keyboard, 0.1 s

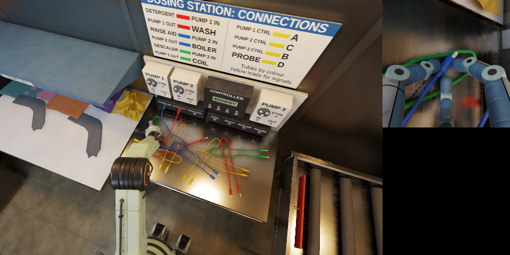R -263 989 544, -23 68 70, 71 -37 59, 21, tips 0 -18 147, 16 9 147, -16 9 146. Base. Camera 1909, -2 88 48, 100 2 0

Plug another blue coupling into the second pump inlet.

> f1 w2 q2 z2
